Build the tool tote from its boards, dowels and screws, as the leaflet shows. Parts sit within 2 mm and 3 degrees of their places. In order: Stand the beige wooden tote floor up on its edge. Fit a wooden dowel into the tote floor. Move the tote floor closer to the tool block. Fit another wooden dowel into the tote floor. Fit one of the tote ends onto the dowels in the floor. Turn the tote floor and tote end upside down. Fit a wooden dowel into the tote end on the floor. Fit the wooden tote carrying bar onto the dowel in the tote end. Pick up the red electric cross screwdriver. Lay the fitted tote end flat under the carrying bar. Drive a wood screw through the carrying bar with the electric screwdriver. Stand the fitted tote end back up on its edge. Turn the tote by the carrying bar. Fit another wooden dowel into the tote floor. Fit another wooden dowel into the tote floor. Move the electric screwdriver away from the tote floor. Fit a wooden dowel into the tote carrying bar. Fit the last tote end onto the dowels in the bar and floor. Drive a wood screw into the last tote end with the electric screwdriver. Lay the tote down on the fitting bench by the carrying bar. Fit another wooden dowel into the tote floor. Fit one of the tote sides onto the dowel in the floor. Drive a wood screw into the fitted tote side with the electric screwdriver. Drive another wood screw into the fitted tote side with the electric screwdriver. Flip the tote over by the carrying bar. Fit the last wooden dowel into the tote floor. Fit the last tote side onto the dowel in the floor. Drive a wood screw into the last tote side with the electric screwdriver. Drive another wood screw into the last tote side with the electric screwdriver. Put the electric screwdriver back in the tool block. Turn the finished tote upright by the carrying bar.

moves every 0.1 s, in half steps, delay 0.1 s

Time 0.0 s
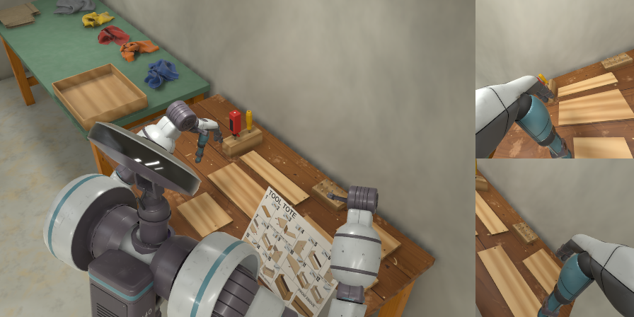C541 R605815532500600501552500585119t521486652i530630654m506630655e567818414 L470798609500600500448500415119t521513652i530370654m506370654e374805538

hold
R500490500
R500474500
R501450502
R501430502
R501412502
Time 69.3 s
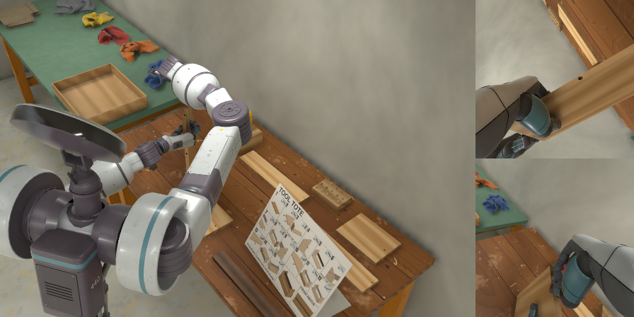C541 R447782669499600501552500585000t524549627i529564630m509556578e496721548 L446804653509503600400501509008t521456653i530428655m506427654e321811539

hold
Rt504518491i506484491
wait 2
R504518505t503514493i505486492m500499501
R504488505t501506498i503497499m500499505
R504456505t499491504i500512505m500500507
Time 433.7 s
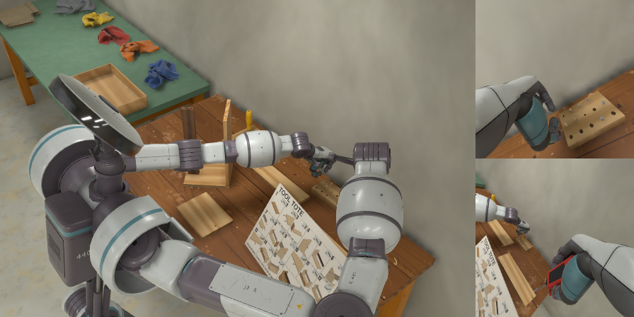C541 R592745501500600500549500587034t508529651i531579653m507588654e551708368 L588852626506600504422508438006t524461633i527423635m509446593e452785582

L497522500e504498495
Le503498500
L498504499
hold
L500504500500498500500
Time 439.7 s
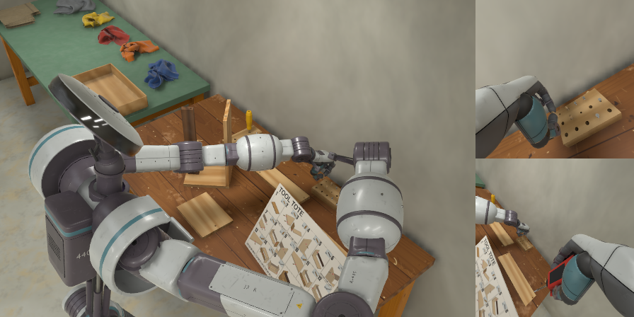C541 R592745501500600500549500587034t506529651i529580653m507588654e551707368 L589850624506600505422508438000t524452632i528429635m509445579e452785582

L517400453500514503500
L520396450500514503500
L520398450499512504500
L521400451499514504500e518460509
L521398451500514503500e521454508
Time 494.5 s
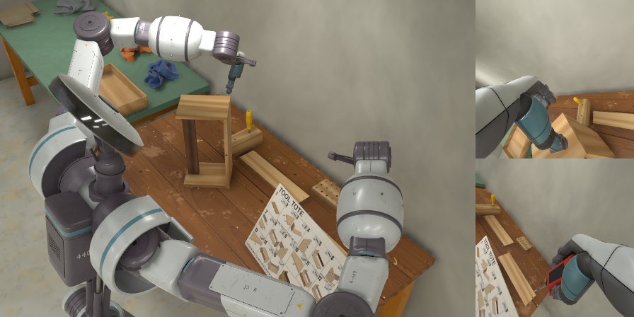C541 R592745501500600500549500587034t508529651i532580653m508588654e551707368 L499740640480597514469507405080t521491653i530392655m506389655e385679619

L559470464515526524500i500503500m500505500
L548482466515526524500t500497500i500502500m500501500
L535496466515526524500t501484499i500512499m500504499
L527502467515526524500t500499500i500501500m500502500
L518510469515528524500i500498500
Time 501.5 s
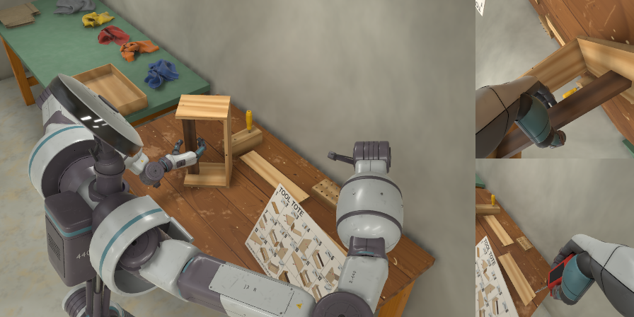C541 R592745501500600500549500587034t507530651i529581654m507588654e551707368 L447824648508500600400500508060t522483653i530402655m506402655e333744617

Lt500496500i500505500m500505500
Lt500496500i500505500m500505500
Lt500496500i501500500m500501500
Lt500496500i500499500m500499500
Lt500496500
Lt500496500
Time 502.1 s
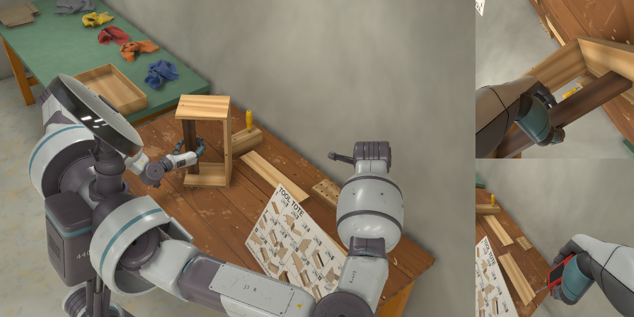C541 R592745501500600500549500587034t507530651i529581654m507588654e551707368 L447824648508500600400500508050t522476653i530406655m506406655e333744617

Lt500495500
Lt499500500i500501500m500501500
Lt501483496i500513498m500507498
Lt503465489i500525494m500514496
Lt505451481i500533490m500518494
hold
Rt512547483i501473489 Lt505452481i499533490m501519495
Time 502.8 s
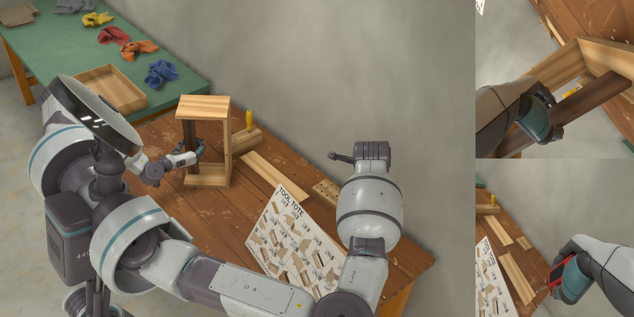C541 R592745501500600500549500587034t507530651i529581654m507588654e551707368 L447824648508500600400500508043t522472653i530408654m506408654e333744617

hold
hold
hold
hold
R486494512500498500500
R471492529500496500500
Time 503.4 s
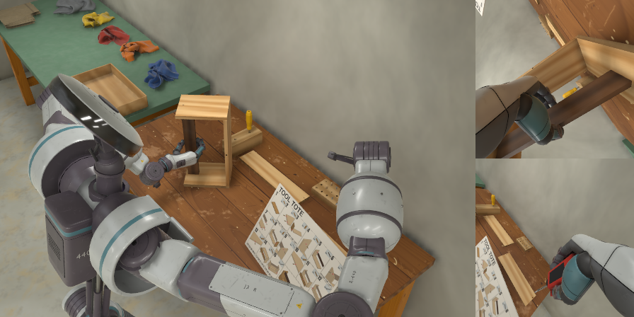C541 R592745501500600500549500587034t506530651i531580653m508588654e551707369 L447824648508500600400500508043t522471653i530408654m506408655e333744617

R451488549500494497500
R437484565500492497500e517476540
R424482576500490500500e519466551
R420482578500490500500
R419482579500490500500
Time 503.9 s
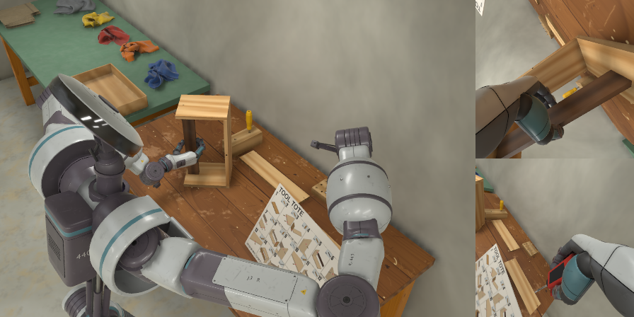C541 R579742514501600500544500590034t506530651i531580653m508588654e555703377 L447824648508500600400500508043t522471653i530408654m506408655e333744617

R419484579500488500500t514546483e520468570
R419482579500488500500e518466573
R419482579500490500500e515464574
R418480581501490498500e513466580
R419482579500490500500e510464584
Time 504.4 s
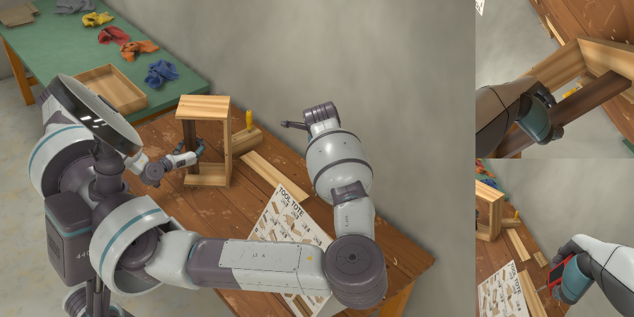C541 R559738534501600500536500593034t507530651i532580653m508588654e559694395 L447824648508500600400500508043t522471653i530408654m506408655e333744617

R419480579500490500500e507466588
R420480580501490498500e503464587
R419484579501488498500e501470590
R419480579501488498500e497472592
R419482579500490500500e494472592
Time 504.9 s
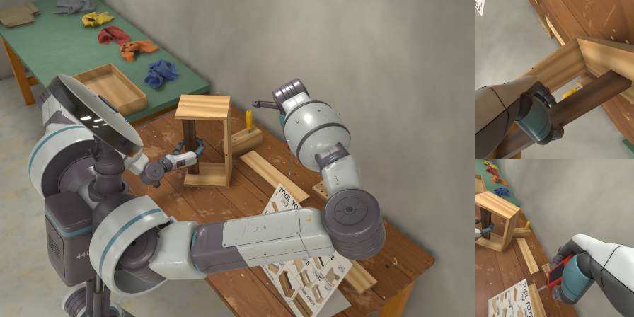C541 R536734556502600500526500597034t507530651i532580653m508588654e561684423 L447824648508500600400500508043t522471653i530408654m506408655e333744617

R419482579500490500500e487468595
R419482579500490500500e484470592
R419480579503488500500e478472593
R419484579501488498500e477480595
R422482579501490498500e471480596
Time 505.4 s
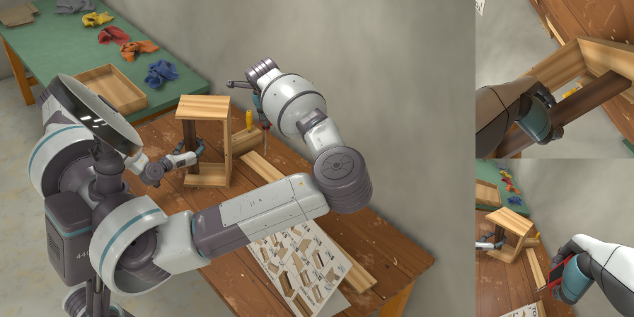C541 R517730575502600499518500598034t507530651i532580653m508588654e557678443 L447824648508500600400500508043t521471653i530408654m506408655e333744617

R419482579500490500500e467480595
R419482579502490501500e464482593
R419484579503490500500e461488593
R419480579501490498500e456486589
R419480579501488498500e451488590
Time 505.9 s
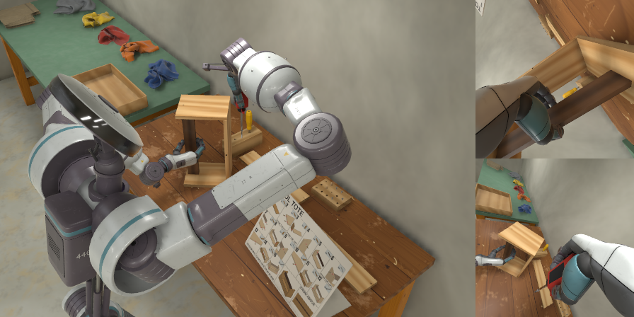C541 R497726595502600499508501600034t507530651i532580653m508588654e549674468 L447824648508500600400500508043t521471653i529408654m506408655e333744617

R419482579501488498500e447490588
R419482579503490500500e443492587
R420482578503490500500e442498584
R420482578501490498500e438502584
R422482579501490498500e432500582
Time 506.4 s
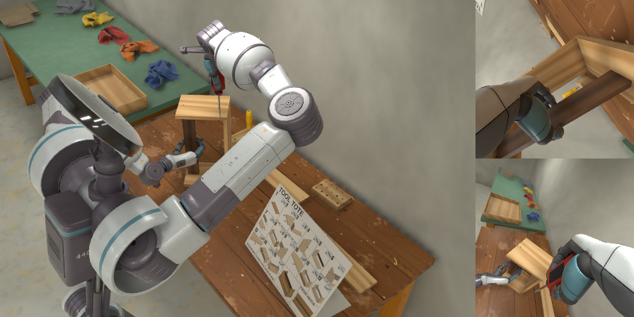C541 R476722615503600499499501600034t507530651i532580653m508588654e535672491 L447824648508500600400500508043t521471653i529408654m506408655e333744617

R419482579501490498500t514547483m499481494e426500580
R419482579503490500500e426506577
R419482579503490500500e421508573
R423482577503490500500e418510571
R430484568501490498500e420510560
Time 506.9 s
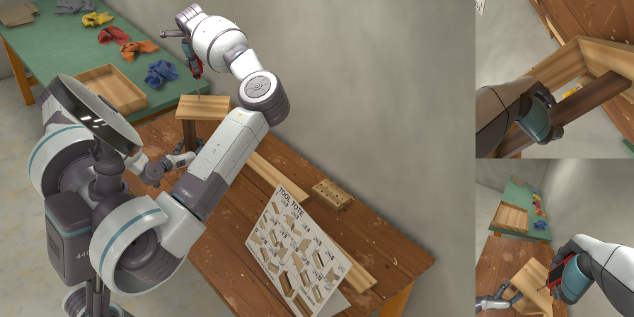C541 R455718636503600499490501599034t508530651i532580653m508588655e515673512 L447824648508500600400500508043t521471653i529408654m506408655e333744617

R440488558501492498500e430514550
R455496544503494500500e447512538
R469512532503496500500e465516527
R484528518e486516515
R494538508e501514506
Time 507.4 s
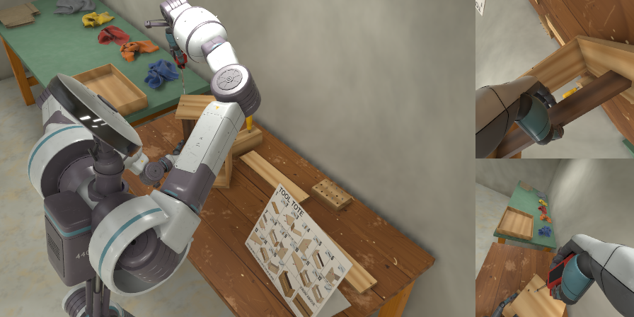C541 R441717650504600499483501599034t508530651i532580653m508588655e499677525 L447824648508500600400500508043t521471653i529408654m506408655e333744617

R499542502
R498530499
R501518498
hold
hold
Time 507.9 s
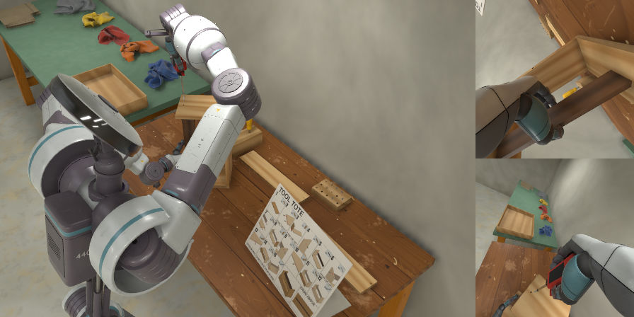C541 R440726651504600500483501599034t508530651i532580653m508588655e500680526 L447824648508500600400500508043t521471653i529408654m506408655e333744617

hold
hold
R496504499
R491508498
R488512499
R490512500
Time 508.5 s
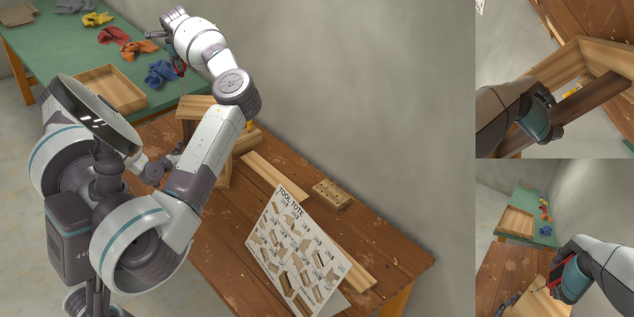C541 R439727651504600500483501599034t508530651i532580653m508588655e500681526 L447824648508500600400500508043t521471653i529408654m506408655e333744617

R494512501
R498510499
R501510498
R500510500 Lt506452480m500519494
R500510500
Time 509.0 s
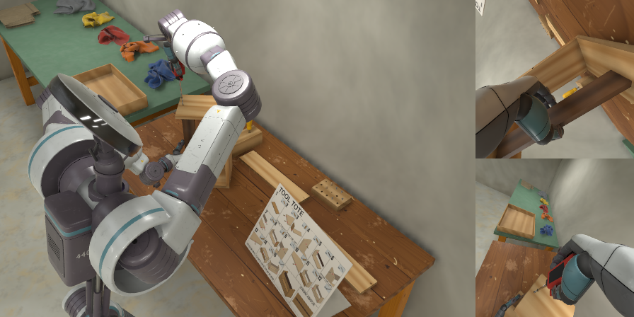C541 R438731651504600500483501599034t508530651i532580653m508588655e500682526 L447824648508500600400500508043t521471653i529408654m506408655e333744617

R498510499
hold
hold
hold
R500502500
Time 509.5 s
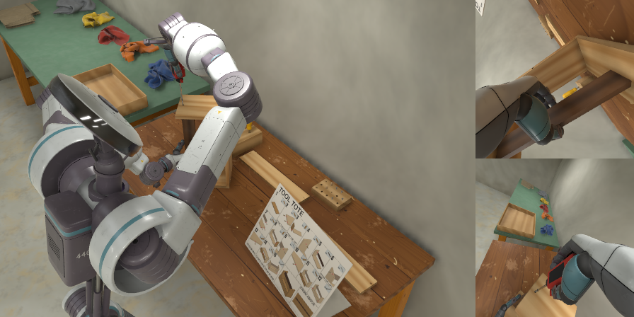C541 R438733651504600500483501599034t508530651i532580653m508588655e500683527 L447824648508500600400499508043t522471653i529408654m505408655e333744617

R500506500e500500500
R500510500e500500500
R500508497e501498498
R500508497e503502500
R500508500e500502500
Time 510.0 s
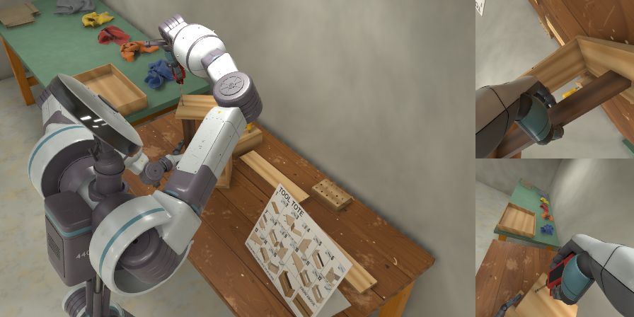C541 R438735651504600500483501599034t508530651i532580653m508588655e501684527 L447824648508500600400499508043t522471653i529408654m505408655e333744617

hold
hold
hold
hold
hold
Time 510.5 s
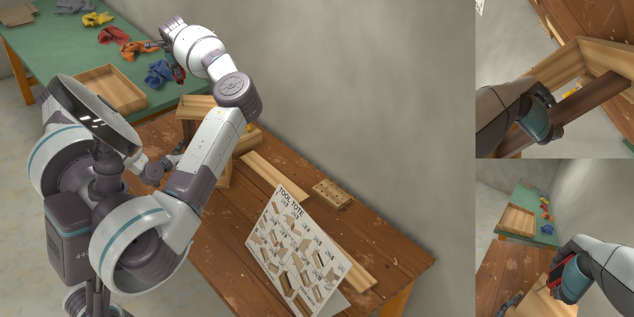C541 R438735651504600500483500599034t507530651i532580653m508588655e501684527 L447824648508500600400499508043t522471653i529408654m505408655e333744617

R500506500
R500510500
R500514500
R500516500
R500518500
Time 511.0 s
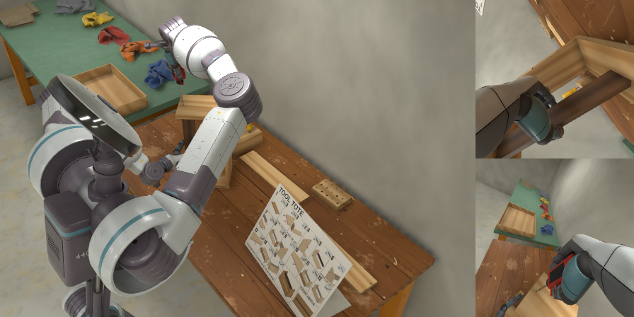C541 R438736651504600501483500598034t507530651i532580653m508588654e501684527 L447824648508500600400499508043t522471653i529408654m505408655e333744617

hold
R502520501t519547482i498475490
hold
hold
hold
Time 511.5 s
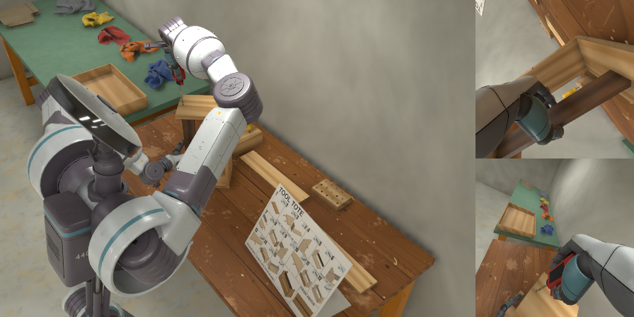C541 R438736651504600501483500598034t508530651i531580653m508588654e501684527 L447824648508500600400499508043t522471653i529408654m505408655e333744617

hold
hold
R502518501
R502518501
R502518501
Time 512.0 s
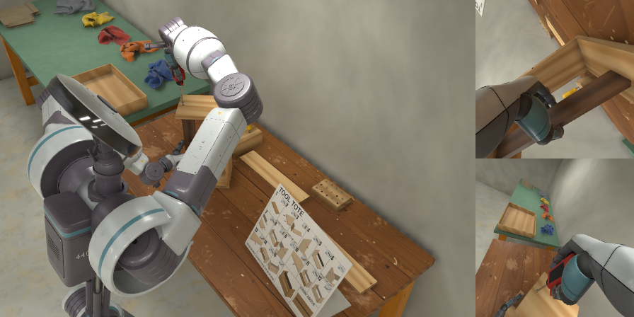C541 R438736651504600501482500598034t508530651i531580653m508588654e501684527 L447824648508500600400499508043t522471653i529408654m505408655e333744617

hold
R502518501
R502520501
hold
hold
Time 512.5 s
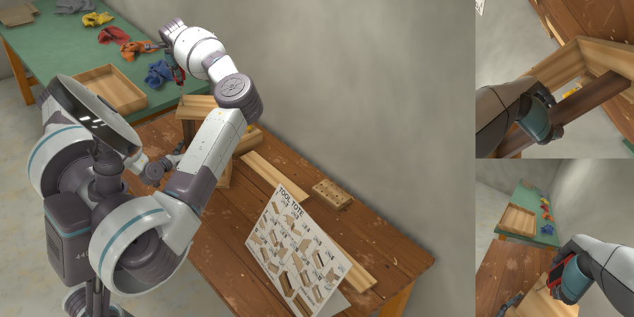C541 R438737651504600501482500598034t508530651i531580653m508588654e501685527 L447824648508500600400499508043t522471653i529408654m505408655e333744617

hold
R500520503
hold
R502520501
hold
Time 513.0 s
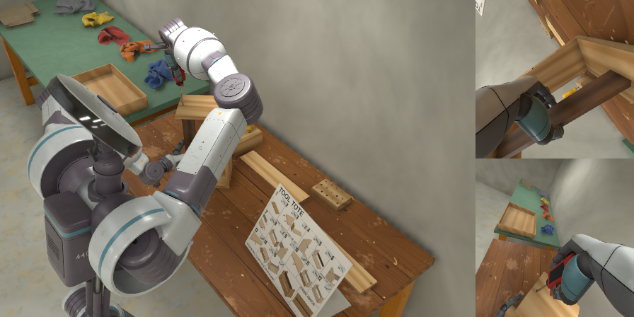C541 R438737651504600501482500598034t508530651i531580653m508588654e501685527 L447824648508500600400499508043t522471653i529408654m505408655e333744617

R502520501
hold
R502520501
R502520501
R502520501
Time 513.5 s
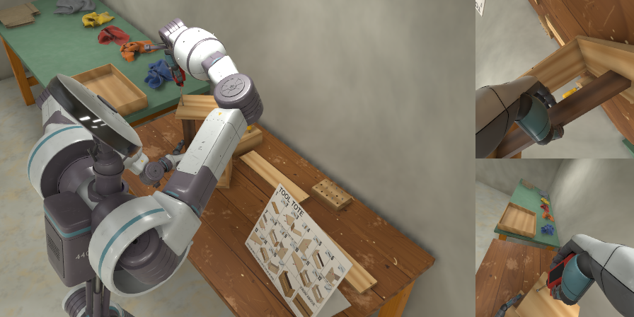C541 R438738651504600501482500598034t508530651i532580653m508588654e501685527 L447824648508500600400499508043t522471653i529408654m505408655e333744617

hold
R502522501
hold
hold
hold
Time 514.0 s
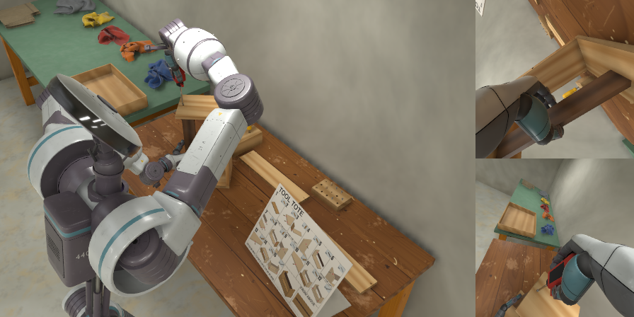C541 R438738651504600501482500598034t507530651i532580653m508588654e501685527 L447824648508500600400499508043t522471653i529408654m505408655e333744617

hold
R502520501
hold
R502522501
hold
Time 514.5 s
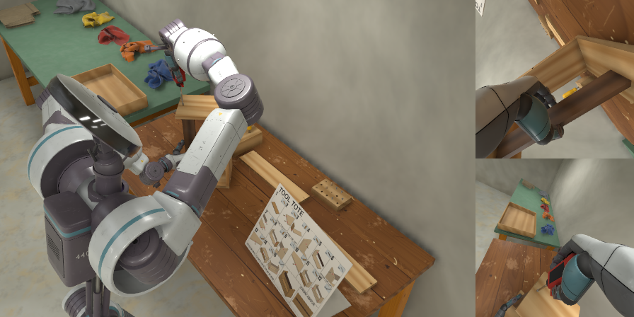C541 R438738651504600501482500598034t507530651i532580653m508588654e501685527 L447824648508500600400499508043t522471653i529408654m505408655e333744617

hold
hold
hold
R502522501
hold
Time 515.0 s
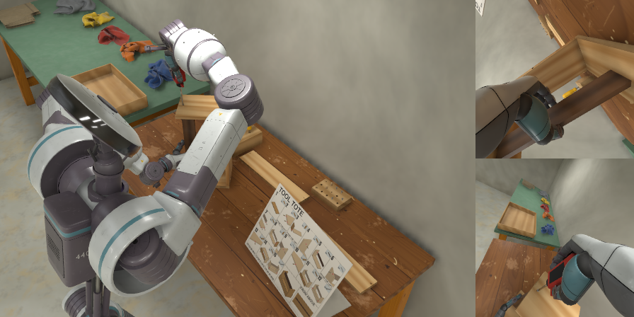C541 R438738651504600501482500598034t507530651i532580653m508588654e501685527 L447824648508500600400499508043t522471653i529408654m505408655e333744617

hold
Lt505453481
hold
R502522501
hold
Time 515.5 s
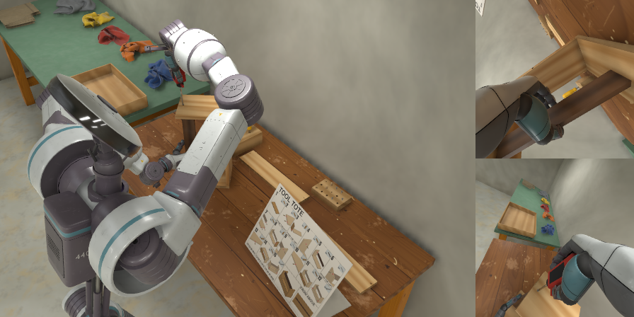C541 R438739651504600501482500598034t507530651i532580653m508588654e501686527 L447824648508500600400499508043t522471653i529408654m505408655e333744617

hold
hold
hold
hold
hold
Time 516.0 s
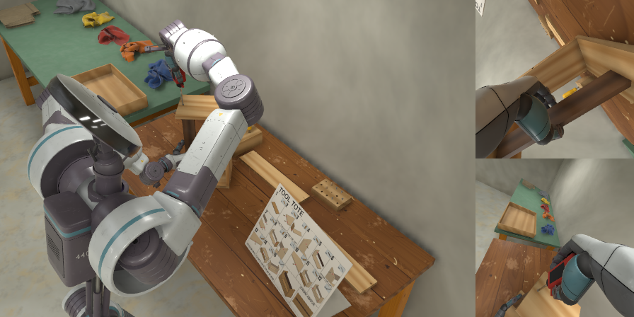C541 R438739651504600501482500598033t507530651i532580653m508588654e502686527 L447824648508500600400499508043t522471653i529408654m505408655e333744617

R502522501
hold
hold
hold
R500522500
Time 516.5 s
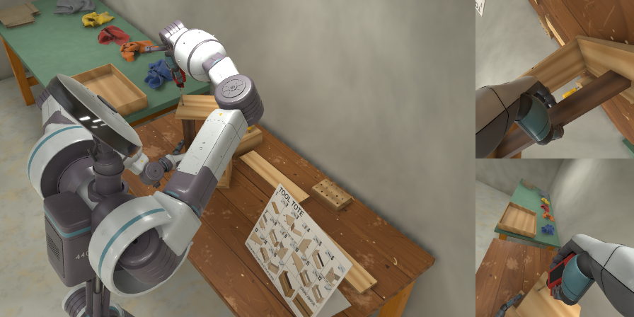C541 R438739651504600501482500598033t507530651i532580653m508589654e502686527 L447824648508500600400499508043t522471653i529408654m505408655e333744617

hold
R502522501
hold
R502522501497502500500
hold
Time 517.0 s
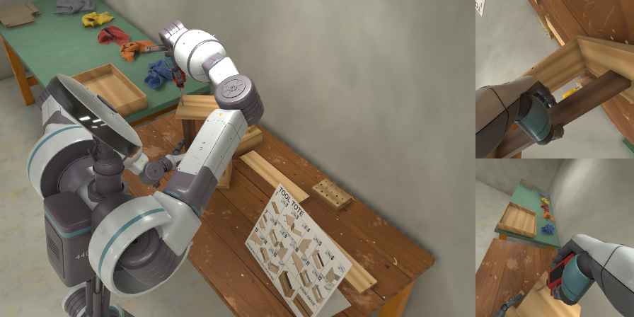C541 R438739651504600501482500598033t506530651i532580653m508589654e502686527 L447824648508500600400499508043t522471653i529408654m505408655e333744617

R502522501
hold
R502522501
hold
R502522501
